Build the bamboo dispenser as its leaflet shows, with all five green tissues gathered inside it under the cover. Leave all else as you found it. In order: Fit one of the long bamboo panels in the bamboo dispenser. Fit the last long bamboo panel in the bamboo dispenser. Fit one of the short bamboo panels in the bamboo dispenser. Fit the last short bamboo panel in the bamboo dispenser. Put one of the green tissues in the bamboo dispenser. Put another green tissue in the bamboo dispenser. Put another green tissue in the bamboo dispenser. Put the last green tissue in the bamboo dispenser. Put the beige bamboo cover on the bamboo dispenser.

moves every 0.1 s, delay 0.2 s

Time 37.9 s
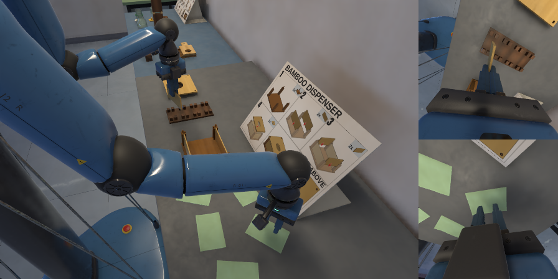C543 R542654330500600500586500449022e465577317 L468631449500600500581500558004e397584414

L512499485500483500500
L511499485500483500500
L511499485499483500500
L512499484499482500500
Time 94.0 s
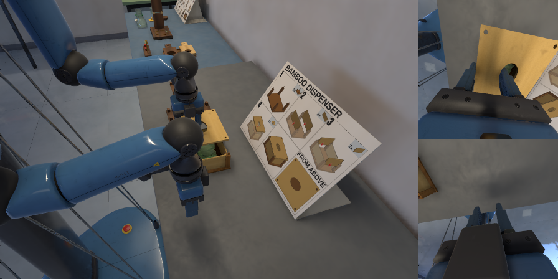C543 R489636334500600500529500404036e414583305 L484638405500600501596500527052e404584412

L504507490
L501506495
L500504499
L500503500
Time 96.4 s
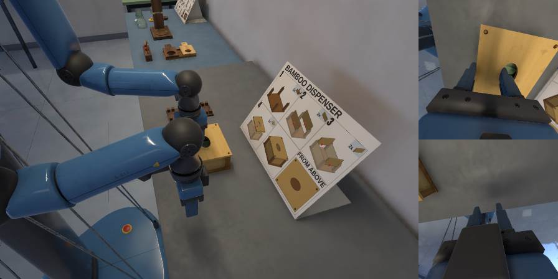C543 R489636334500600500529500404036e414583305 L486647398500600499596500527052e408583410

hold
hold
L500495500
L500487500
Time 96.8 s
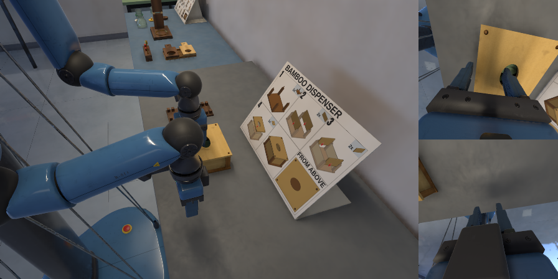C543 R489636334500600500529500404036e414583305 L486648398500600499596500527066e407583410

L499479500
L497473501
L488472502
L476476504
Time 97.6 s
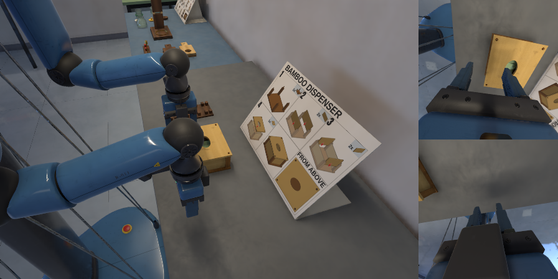C543 R489636334500600500529500404036e414583305 L477632400500600499596500527066e398584412

L485498502
L494500501
hold
hold
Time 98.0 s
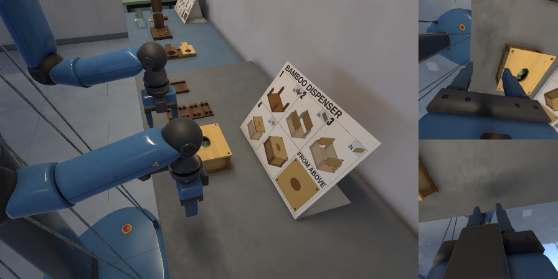C543 R489636334500600500529500404036e414583305 L464630402500600499596500527066e386584413

hold
L500499500
hold
hold
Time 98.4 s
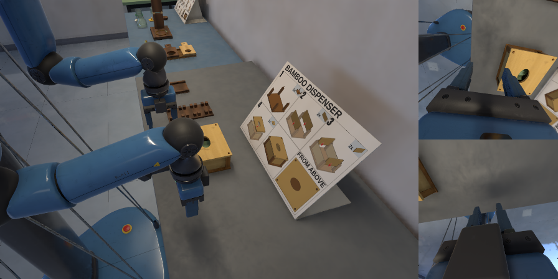C543 R489636334500600500529500404036e414583305 L464630402500600499596500527066e386584413

hold
hold
hold
hold
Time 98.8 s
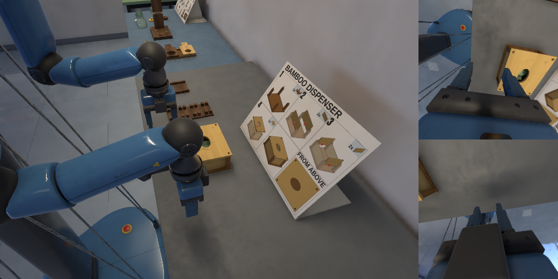C543 R489636334500600500529500404036e414583305 L464630402500600499596500527066e386584413

hold
hold
hold
hold
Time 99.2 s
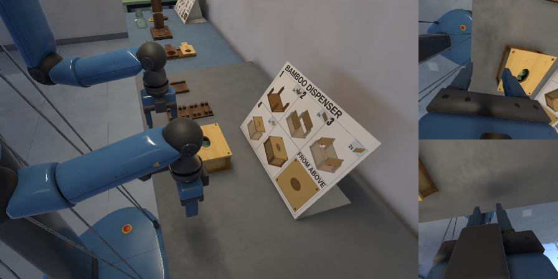C543 R489636334500600500529500404036e414583305 L464630402500600499596500527066e386584413

done
